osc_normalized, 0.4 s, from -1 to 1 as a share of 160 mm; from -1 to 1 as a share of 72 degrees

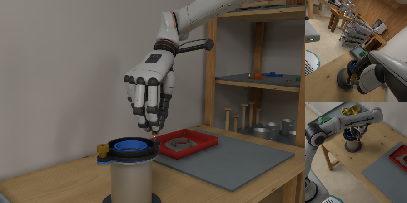R 600 69 204, -2 4 -100, -31 95 4, 19, tips 21 46 177, 33 85 178, 9 86 178, -15 61 80, -31 60 72. Base. Camera 27 574 404, 74 -64 -18, -65 -76 0

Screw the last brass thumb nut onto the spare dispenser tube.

[0.012, 0.011, -0.029, 0.000, 0.000, 0.000, 0.94, 0.000, 0.000, 0.000, 0.000, 0.000, 0.000, 0.000, 0.000, 0.000, 0.000, 0.000, 0.000, 0.000, 0.000, 0.000, 0.000, 0.000, 0.000]
